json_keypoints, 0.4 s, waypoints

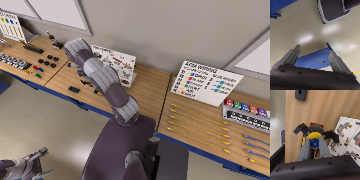R 507 -387 162, 0 0 -100, 41 -91 0, 27. L 398 195 146, 0 0 -100, -84 54 0, 89. Base. Head -69 61. Camera -33 -63 828, 17 -46 -87, -93 -36 0
{"right": {"points": [506.2, -387.0, 281.9, 497.1, -366.0, 161.8, 516.1, -408.6, 162.0]}, "left": {"points": [398.3, 194.6, 266.0, 352.2, 224.1, 146.0, 444.4, 165.4, 146.0]}, "base": [0.0, 0.0, 0.000], "head": [-1.207, 1.058]}

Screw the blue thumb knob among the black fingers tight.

{"right": {"points": [506.1, -385.4, 282.4, 494.8, -359.7, 162.4, 517.9, -411.6, 162.5]}, "left": {"points": [398.3, 194.9, 266.0, 352.1, 224.2, 146.1, 444.3, 165.6, 146.0]}, "base": [-0.1, 0.1, 0.000]}
